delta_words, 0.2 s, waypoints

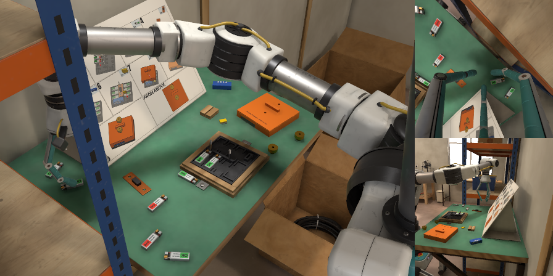R -263 658 625, 0 100 2, -90 -1 43, 40, tips 0 -26 200, 23 13 199, -23 13 200. Camera 1582, 0 66 75, 100 1 0

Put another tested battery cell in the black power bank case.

R left 24 down 3 away 7 tipaway 1 open 1t500500500i500501500m500500500
